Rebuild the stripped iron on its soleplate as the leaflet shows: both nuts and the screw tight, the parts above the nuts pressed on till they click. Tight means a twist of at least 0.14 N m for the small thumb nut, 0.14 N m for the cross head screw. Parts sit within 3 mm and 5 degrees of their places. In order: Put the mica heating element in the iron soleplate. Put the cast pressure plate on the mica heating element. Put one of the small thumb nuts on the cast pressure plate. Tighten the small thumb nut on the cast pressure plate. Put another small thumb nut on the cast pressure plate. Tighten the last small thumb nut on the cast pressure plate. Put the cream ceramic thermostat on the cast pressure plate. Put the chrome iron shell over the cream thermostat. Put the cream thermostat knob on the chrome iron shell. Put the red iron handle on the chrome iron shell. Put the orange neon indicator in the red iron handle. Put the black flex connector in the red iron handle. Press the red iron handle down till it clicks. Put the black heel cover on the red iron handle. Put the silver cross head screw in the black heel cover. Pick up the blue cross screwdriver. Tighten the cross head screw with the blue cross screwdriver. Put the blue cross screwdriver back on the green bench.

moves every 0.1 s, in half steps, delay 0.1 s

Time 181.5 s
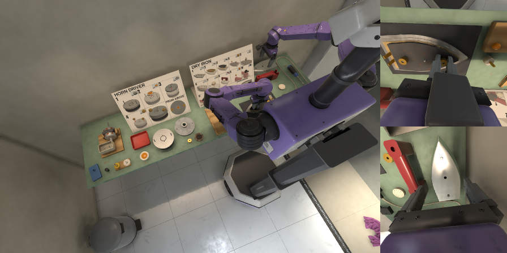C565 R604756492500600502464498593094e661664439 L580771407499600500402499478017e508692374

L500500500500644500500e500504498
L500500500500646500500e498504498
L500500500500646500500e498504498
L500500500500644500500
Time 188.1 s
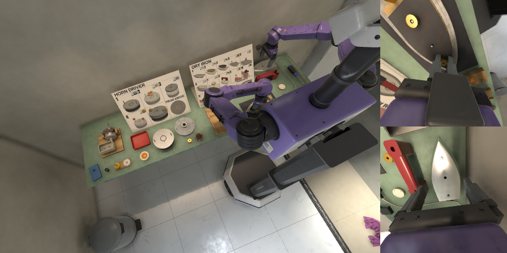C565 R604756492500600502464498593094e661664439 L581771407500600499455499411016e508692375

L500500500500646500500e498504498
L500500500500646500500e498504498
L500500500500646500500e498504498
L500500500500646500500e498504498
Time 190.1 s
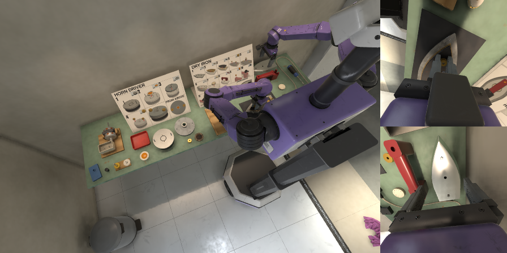C565 R604756492500600502464498593094e661664439 L579771408499600500446500584016e507692374

L500500500500586500500e502506498
hold
hold
hold
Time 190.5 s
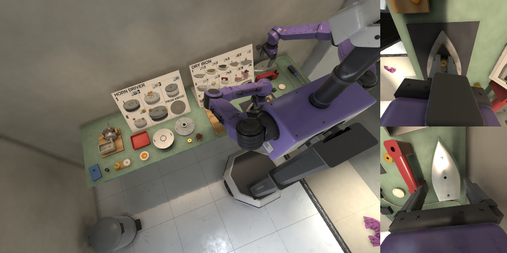C565 R604756492500600502464498593094e661664439 L579771408500600501484499599017e507693374

hold
L500500500500502500516
hold
hold
hold
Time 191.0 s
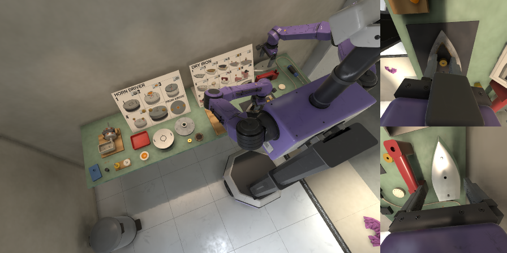C565 R604756492500600502464498593094e661664439 L579771408500600501486499599032e507693374

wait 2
L498482500500486500500
L496466499500468500500
L490460497500432500500e482478501
L485472494500402500500e480482497
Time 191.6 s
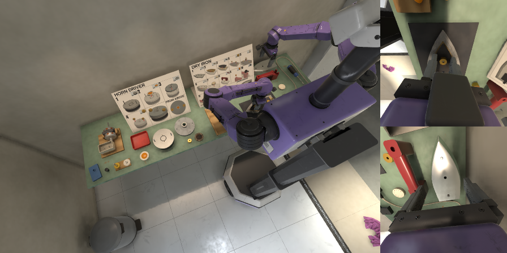C565 R604756492500600502464498593094e661664439 L579770408499600501482499598033e507691374

L477482492500378500500e475486492
L473488492500372500500e479482495
L471490490500370500500e475482492
L471492490500370500500e475482492
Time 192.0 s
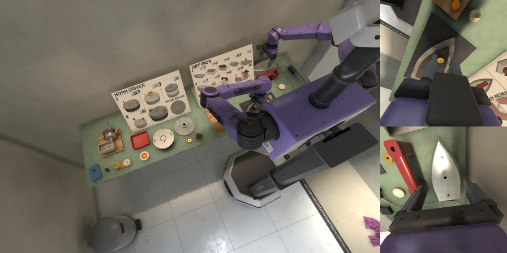C565 R604756492500600502464498593094e661664439 L576765407499600501429499571033e503688373

L471492490500370500500e475484490
L469492489500370500500e477484490
L469492489500370500500e476482488
L469492489500370500500e476482488
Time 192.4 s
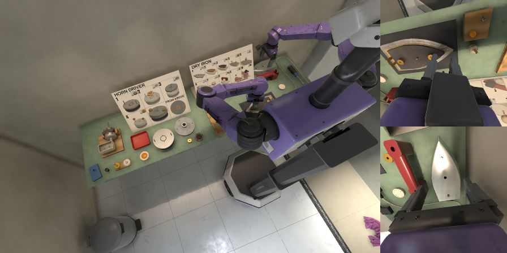C565 R604756492500600502464498593094e661664439 L571763404499600500401499489033e498685372

L471490491500370500500e476482488
L471490491498370500500e476480488
L471492490498370500500e479482489
L469492489498368500500e476480486
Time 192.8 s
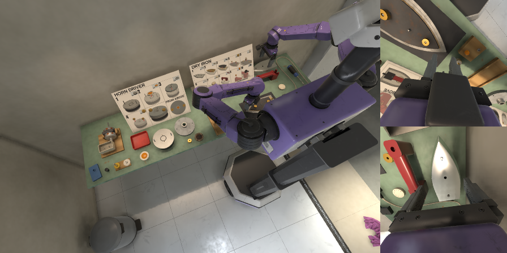C565 R604756492500600502464498593094e661664439 L567762403500600500431500427033e493682369

L470492487500370500500e476482484
L469490491500370500500e476480484
L469490489500370500500e480482485
L469492491500370500500e480482485
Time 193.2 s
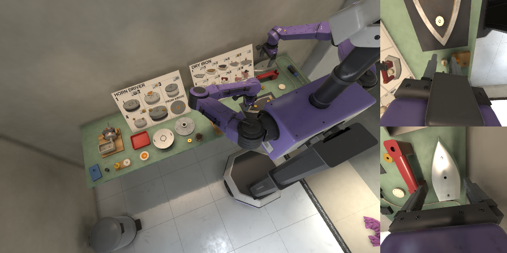C565 R604756492500600502464498593094e661664439 L562760401500600500505500400033e489679366

L469492489500370500500e478482483
L471492491500370500500e478482483
L473492490498370500500e482482485
L475494492498376500500e484486485
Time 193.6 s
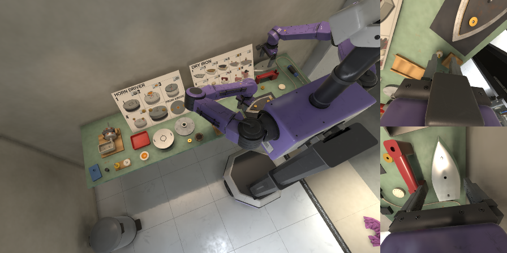C565 R604756492500600502464498593094e661664439 L556758400501600501581500442033e485675363

L479500493500390500500e488490488
L486504496500410500500e489494490
L492514497500442500500
L496520499500472500500
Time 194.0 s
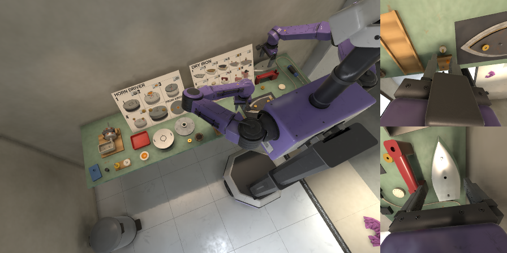C565 R604756492500600502464498593094e661664439 L552758399500600501600500508033e483673361

L498518498
hold
hold
hold
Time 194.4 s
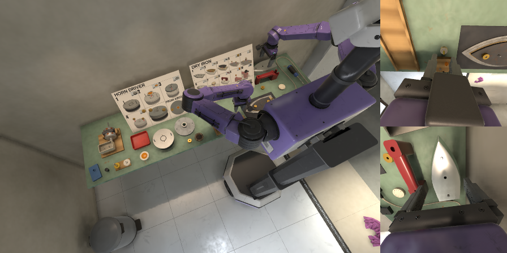C565 R604756492500600502464498593094e661664439 L551761399500600501598500520033e483674361

hold
L502520502500500500507
L501540504
L502552502
L500548502e508534499
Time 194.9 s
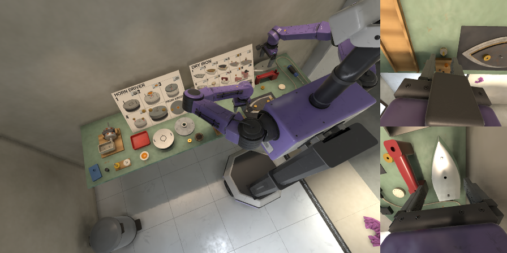C565 R604756492500600502464498593094e661664439 L551764399500600501598500520040e484676362

L500544500
L500542500
L500536498
L500528500
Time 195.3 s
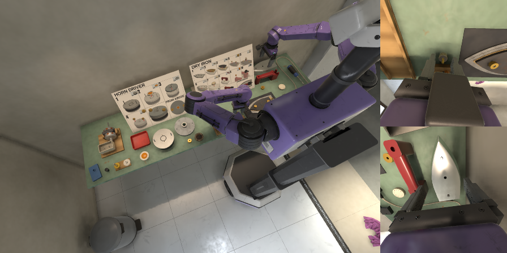C565 R604756492500600502464498593094e661664439 L551771399500600500598500520040e485681362

L500516500
hold
hold
hold
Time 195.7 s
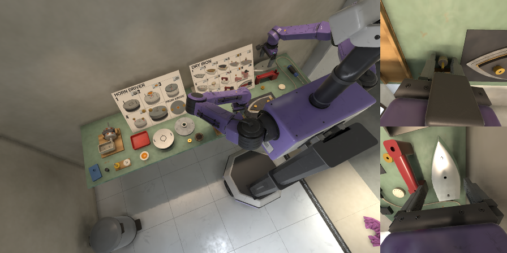C565 R604756492500600502464498593094e661664439 L551776399500600501598500520040e486683362

hold
L500500500500500500460
hold
hold
hold
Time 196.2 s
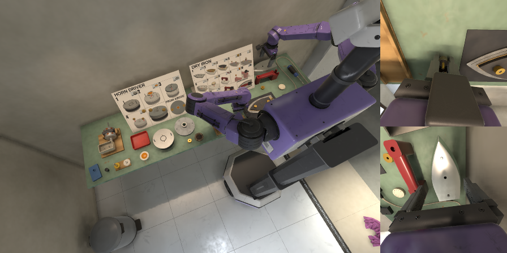C565 R604756492500600502464498593094e661664439 L551776399500600501598500520021e486683362

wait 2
L500484500
L500468500
L500456500e488478496
L500458500
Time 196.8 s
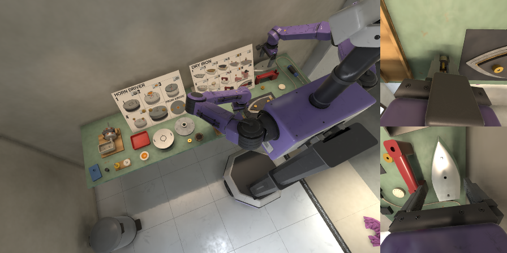C565 R604756492500600502464498593094e661664439 L551774399500600501598499520021e486682362

L500466500
L498476500
hold
L500496500
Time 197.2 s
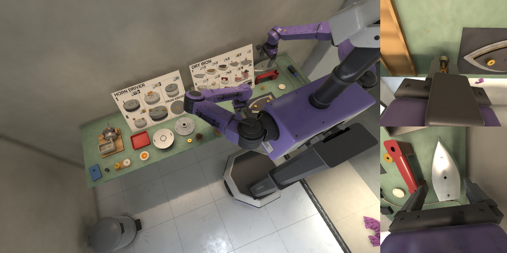C565 R604756492500600502464498593094e661664439 L551767399500600501598500520021e484678362

hold
hold
L521492507500522500500
L548486516500548500500e530502531
L581480527500580500500e555506551
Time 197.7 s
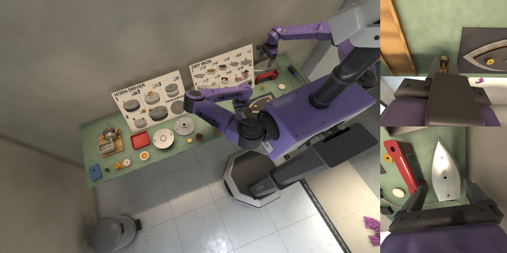C565 R604756492500600502464498593094e661664439 L551767399500600501598500520021e485678362

L604482534500600500500e575512562
L620482539500612500500e589516564
L623484539500616500500e598520560
L618484538500612498500e596518549
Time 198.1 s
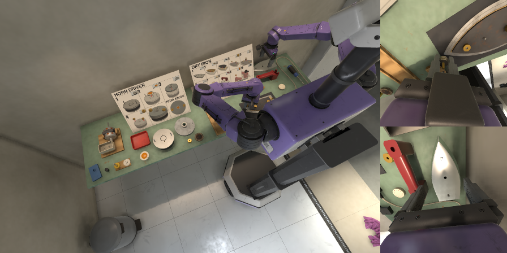C565 R604756492500600502464498593094e661664439 L566764404500600500596500471021e497679373

L608486535500604498500e593516541
L581498527502584498500e571520525
L552516518502564500500
L525526510502536498500
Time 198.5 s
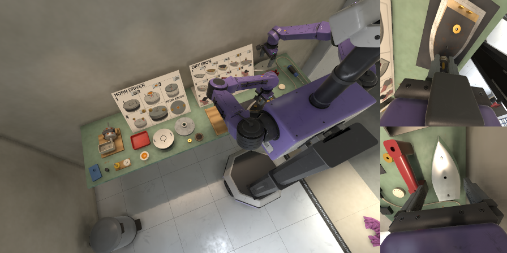C565 R604756492500600502464498593094e661664439 L586761411500600499556499417021e513683381

L510526503
L502518500
L498508500500500500500
hold
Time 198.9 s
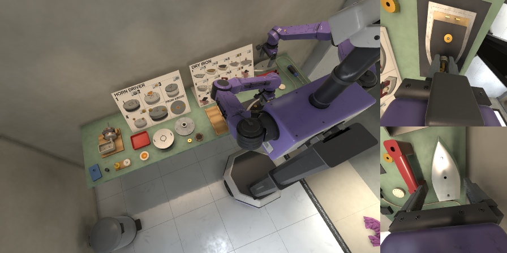C565 R604756492500600502464498593094e661664439 L591765412501600500537499407021e517686381

hold
hold
hold
L501512496
L501520496
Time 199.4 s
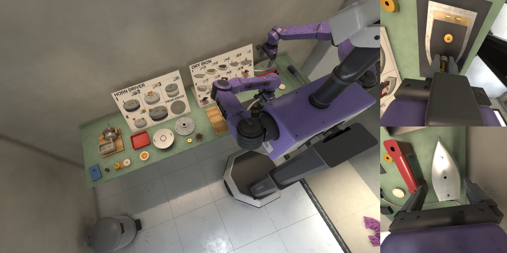C565 R604756492500600502464498593094e661664439 L591766412501600500537499407021e517686381

L501520496
hold
hold
hold
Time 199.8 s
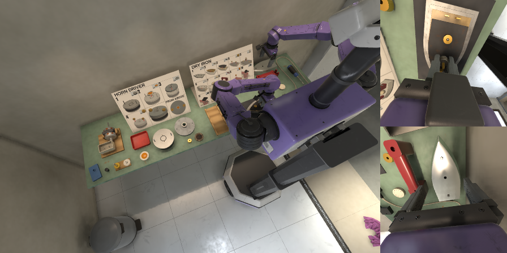C565 R604756492500600502464498593094e661664439 L591769412501600499537499407021e517687381

hold
L500506500
L500512500e505512497
L500518500e505516495
L498520500e505516495
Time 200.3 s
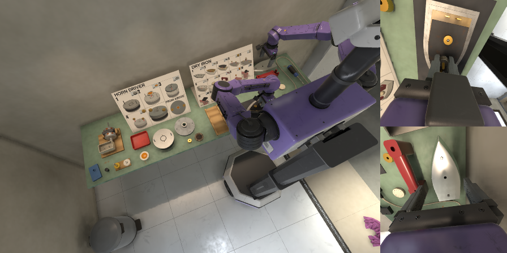C565 R604756492500600502464498593094e661664439 L591770412501600500537499407021e518688381

L498514500
hold
hold
hold
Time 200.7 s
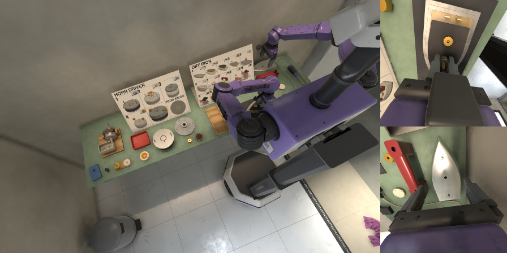C565 R604756492500600502464498593094e661664439 L591771412501600500537500407021e518689380

L500504498
L500498498
L500496498
hold
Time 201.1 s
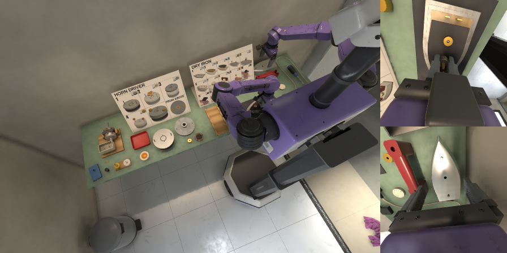C565 R604756492500600502464498593094e661664439 L591771412501600500537499407021e518689380

hold
hold
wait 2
L500496498500500500519
hold
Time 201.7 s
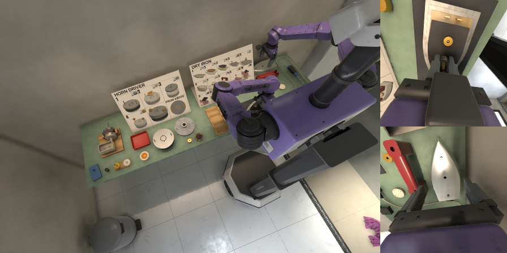C565 R604756492500600502464498593094e661664439 L591771412501600500537499407021e518689380

hold
hold
hold
hold
hold
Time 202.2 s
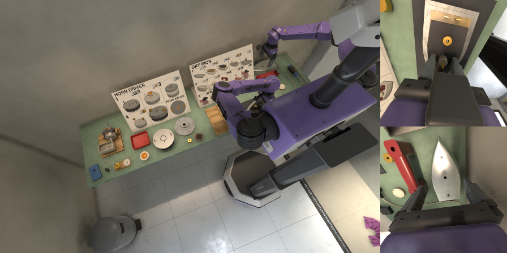C565 R604756492500600502464498593094e661664439 L592770412501600500537499407040e518688380

hold
R500524502 L500474500
R497548504 L493448495e485474506
R499564506 L467434479500496500500e452460497
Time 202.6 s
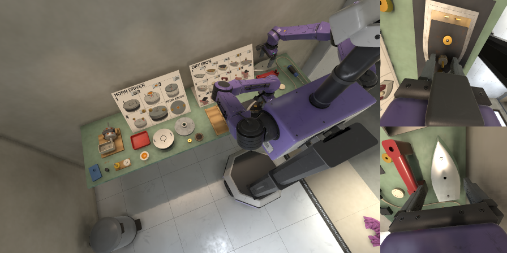C565 R604758492500600502464498593094e661665439 L592768412501600500537499407040e518688380

R499562506 L433442459500492500500e422460482
R499548504 L404458443500488500500e398462464
R498534500 L389472430498488500500e391468449
L384484425498486500500e389472434
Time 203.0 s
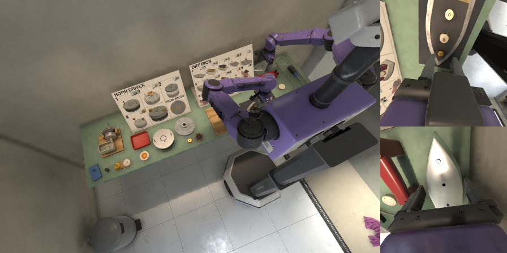C565 R604769493500600502464499593094e657671439 L580758405501600500541500409040e506681378

L384488425498486502500e392476423
R502500500 L387490430498488502500e400478414
L393492433498488502500e409482407
L408498441498490502500e428488414
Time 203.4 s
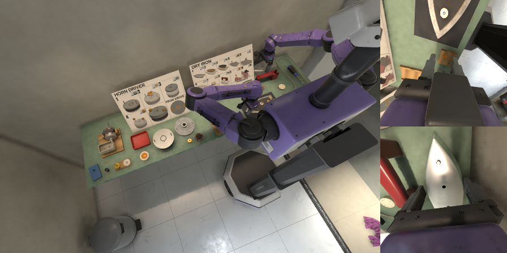C565 R604770493500600502464498593094e656673439 L562756393501600500548500412040e487676365

L428506455498492502500
L458514471
L482520487
L495516495
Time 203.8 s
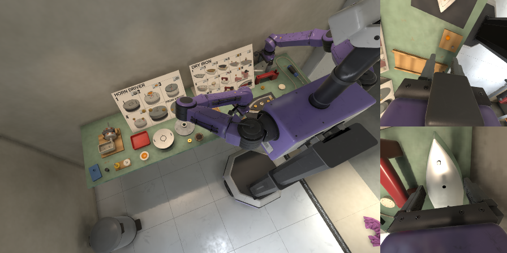C565 R604770493500600502464498593094e656673439 L548757384501600500552499415040e476675351

hold
L500502500
hold
L500500500
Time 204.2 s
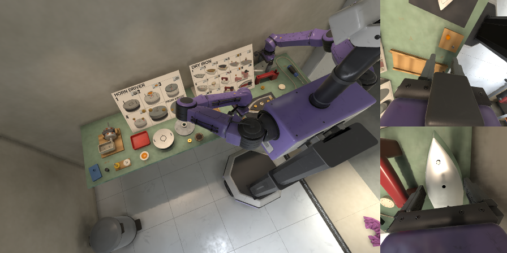C565 R604770493500600502464498593094e656673439 L548758384501600499552499415040e476675351

R500500500500500500460
R500500500500500500460
R500500500500500500460
R500500500500500500490
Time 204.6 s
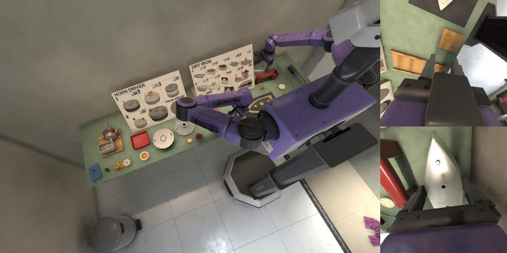C565 R604770493500600502464498593090e656673439 L548758384501600499552499415040e476675351

R500500500500500500490
R500500500500500500490
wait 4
R500480500
R500458500
R498440502
R498440500
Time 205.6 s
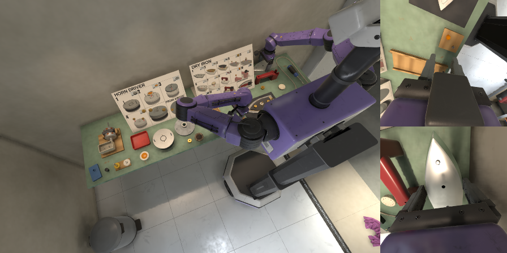C565 R604769493500600502464498593089e657671439 L548758384501600499552499415040e476675351

R498452500
R500466500
hold
hold
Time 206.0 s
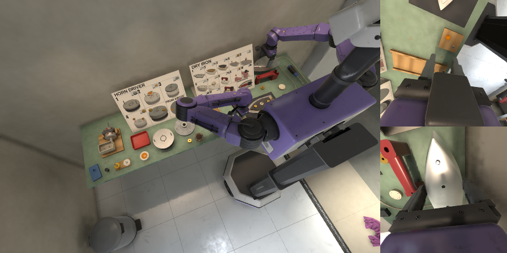C565 R604758493500600502464498593089e659666439 L548758384501600499552499415040e476675351

R500498500
hold
hold
R501470494
R505446483
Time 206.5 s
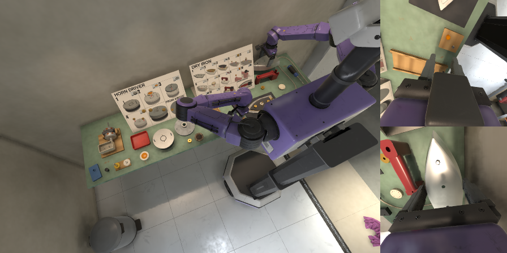C565 R604758494500600502464498593089e660665439 L548758384501600499552499415040e476675351

R515442444
R525464403
R534484374
R535494364
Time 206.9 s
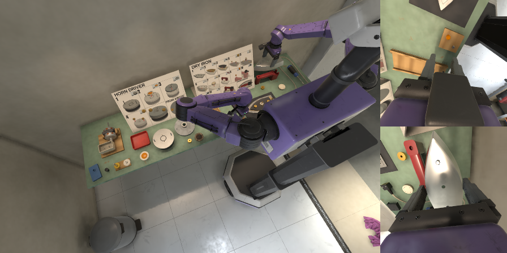C565 R607749483500600503464497593089e668659437 L548758384501600499552499415040e476675351

R533500361
R525502362
R503500365
R478500365
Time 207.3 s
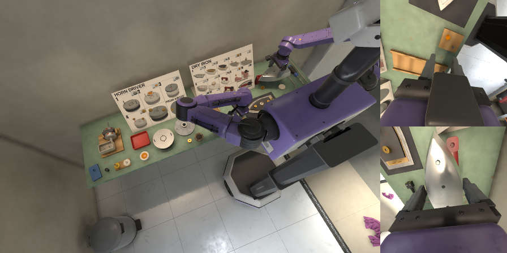C565 R613749459500600503464497593089e683656431 L548758384501600499552499415040e476675351

R451498371e480504511
R434498375
R427500382
R427504384
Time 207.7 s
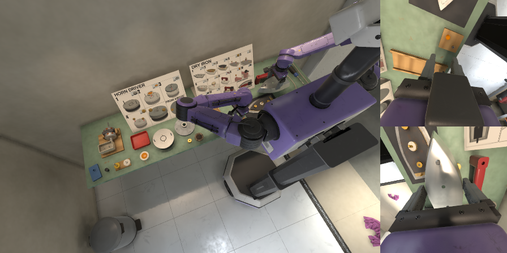C565 R604749436501600502464498593089e682656432 L548758384500600499552499415040e476675351

R430514388
R437528399
R454552428
R474568462
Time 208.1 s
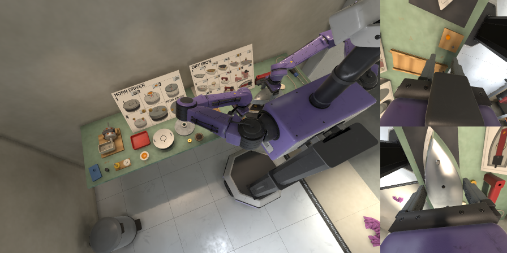C565 R594751419501600502464498593089e667658438 L548758384500600499552499415040e476675351

R490564486
R498546498
R502524500
hold
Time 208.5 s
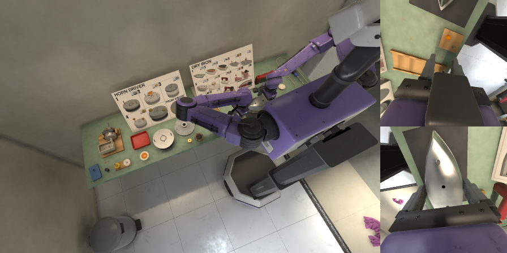C565 R590762414500600502464498593089e659664440 L548758384501600499552499415040e476675351

hold
hold
hold
R498510502500498500500
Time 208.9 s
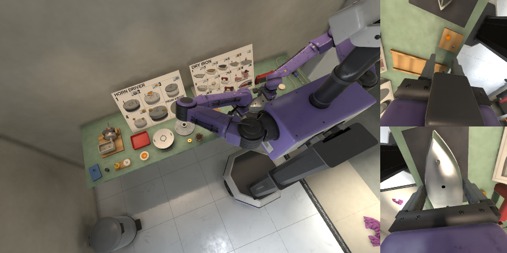C565 R590763414500600502464498593089e659665440 L548758384501600499552499415040e476675351

R498520502
R498520500
hold
hold
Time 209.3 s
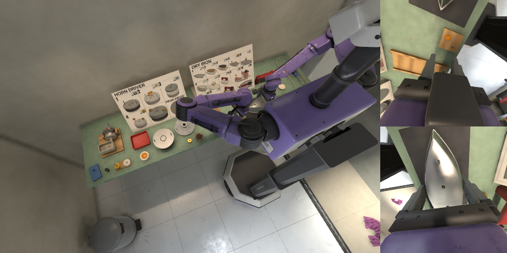C565 R590766414500600502463498593089e657667440 L548758384501600499552499415040e476675351

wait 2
R500506500
R498514500
R498520500
R500520500
